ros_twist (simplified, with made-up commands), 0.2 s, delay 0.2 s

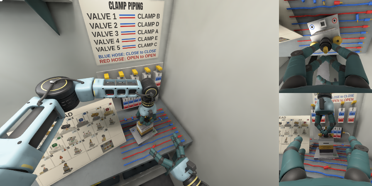R 357 -66 1011, 76 64 7, 64 -77 0, 112, tips 19 -66 131, 19 66 131, -19 66 131, -19 -66 131. L 464 26 1022, 0 0 -100, 43 -90 0, 24, tips 19 20 131, 19 -20 131, -19 -5 130, -19 6 130. Base. Camera 138 12 1475, 77 12 -62, 16 -99 0

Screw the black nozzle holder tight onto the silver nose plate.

right_twist: {linear: {x: 0.000, y: 0.000, z: 0.000}, angular: {x: 0.00, y: 0.00, z: 0.00}}
right_gripper: {position: 0.112}
right_thumb: {thumb_x: 0.000, thumb_y: 0.000, thumb_z: 0.000}
right_index: {index_x: 0.000, index_y: 0.000, index_z: 0.000}
right_middle: {middle_x: 0.000, middle_y: 0.000, middle_z: 0.000}
right_ring: {ring_x: 0.000, ring_y: 0.000, ring_z: 0.000}
left_twist: {linear: {x: 0.001, y: 0.023, z: 0.005}, angular: {x: 0.00, y: 0.00, z: -1.17}}
left_gripper: {position: 0.010}
left_thumb: {thumb_x: 0.000, thumb_y: 0.000, thumb_z: 0.000}
left_index: {index_x: 0.000, index_y: 0.000, index_z: 0.000}
left_middle: {middle_x: 0.000, middle_y: 0.000, middle_z: 0.000}
left_ring: {ring_x: 0.000, ring_y: 0.000, ring_z: 0.000}
cmd_vel: {linear: {x: 0.000, y: 0.000}, angular: {z: 0.00}}
